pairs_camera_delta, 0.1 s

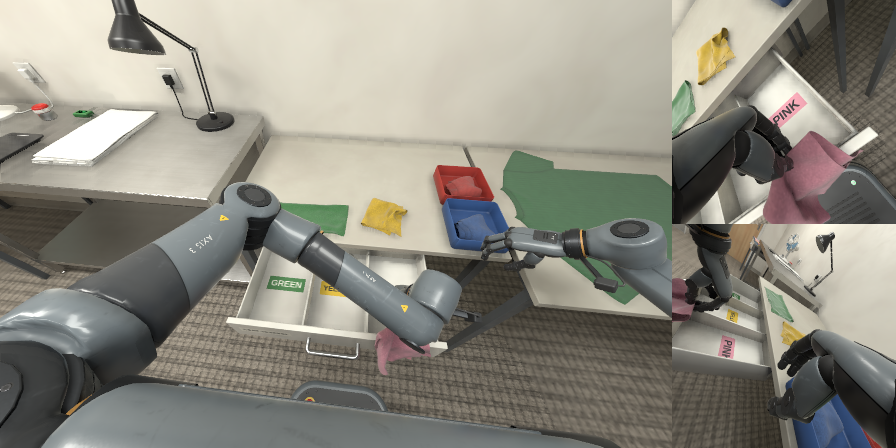R 422 94 592, -15 55 82, -81 -55 22, 42, tips 16 17 123, 26 76 125, 6 76 125, -13 40 67. L 176 249 586, -14 87 47, -10 46 -88, 0, tips 17 -41 123, 24 -56 125, 6 -55 124, -14 -42 56. Base. Head 6 50. Camera 1423, 0 -64 -77

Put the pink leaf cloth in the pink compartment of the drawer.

R: position x=+0 y=+0 z=+0 thumb thumb_x=+0 thumb_y=+0 thumb_z=+1 index index_x=+0 index_y=+0 index_z=+0 middle middle_x=+0 middle_y=+0 middle_z=+0 ring ring_x=+0 ring_y=+0 ring_z=-1 | L: position x=+1 y=-7 z=+12 rotation rx=+0.0 ry=+0.1 rz=-0.7 thumb thumb_x=+4 thumb_y=-25 thumb_z=-12 index index_x=-1 index_y=+14 index_z=-6 middle middle_x=+0 middle_y=+11 middle_z=-6 ring ring_x=+0 ring_y=+0 ring_z=+0
